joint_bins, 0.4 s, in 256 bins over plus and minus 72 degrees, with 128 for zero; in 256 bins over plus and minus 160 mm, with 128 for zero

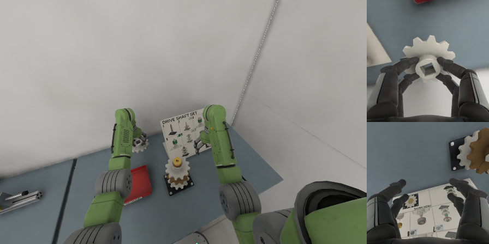R joints 1 -19 94 43 106 163 15, 487 -207 180, 0 0 -100, 0 100 0, 88, tips 18 -52 147, 18 52 147, -18 52 147, -18 -52 147. L joints 0 24 41 44 135 127 46, 654 193 114, 13 0 -99, 0 100 -1, 33, tips 20 25 145, 18 -25 146, -18 -24 145, -18 24 145. Torso joints 764. Base. Camera 117 -14 757, 72 -12 -68, -17 -99 0

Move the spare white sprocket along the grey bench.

129 125 130 129 128 128 127 178 128 128 128 128 128 128 128 128 128 128 128 128 127 125 131 130 126 130 127 38 128 128 128 128 128 128 128 128 128 128 128 128 128 107 107 132
